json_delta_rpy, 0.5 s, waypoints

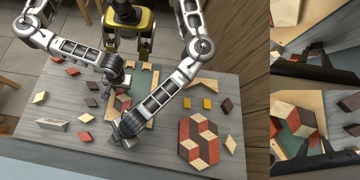R 412 57 45, 1 0 -100, 0 -100 0, 44. L 624 92 33, 27 -30 -91, 74 67 0, 37. Base. Camera 621 176 641, -34 -8 -94, -17 98 -2

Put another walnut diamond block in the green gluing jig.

{"right": {"position": {"x": 23.7, "y": -13.9, "z": 39.6}, "rotation": {"roll": -0.1, "pitch": 2.8, "yaw": -14.4}}, "left": {"position": {"x": 0.2, "y": 0.2, "z": 0.0}, "grip": 0.25}, "base": {"forward": 0.0, "left": 0.1, "turn_left": 0.0}}
